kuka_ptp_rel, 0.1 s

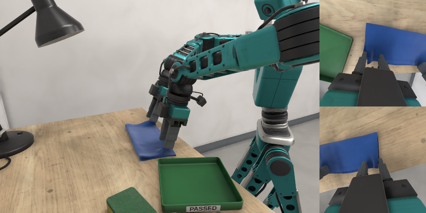R joints 91 -18 -103 64 78 -60 52, 463 228 44, 32 28 -91, 59 -81 -4, 34. L joints -23 102 7 126 77 -64 79, 362 378 39, 20 8 -98, 57 -82 5, 36. Torso joints 224. Camera 201 941 354, 29 -90 -33, -95 -31 0

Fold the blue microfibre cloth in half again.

R: PTP_REL {A1 1.86, A2 1.59, A3 1.28, A4 2.39, A5 1.31, A6 -2.02, A7 1.00}
L: PTP_REL {A1 1.95, A2 -1.08, A3 -0.64, A4 -0.82, A5 1.50, A6 -1.06, A7 -2.14}
SET_torso({t1 -0.8})
